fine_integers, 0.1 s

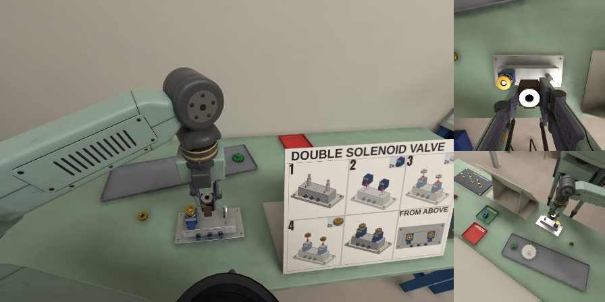R 465 50 141, 1 -1 -100, 10 -100 1, 29. Base. Camera 241 1 476, 77 1 -64, 1 -100 0
46483,5018,14061,31322,1563,78,2931,0,0,0

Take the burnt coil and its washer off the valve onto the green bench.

45735,9510,14061,31370,1557,54,2372,7,-11,-1
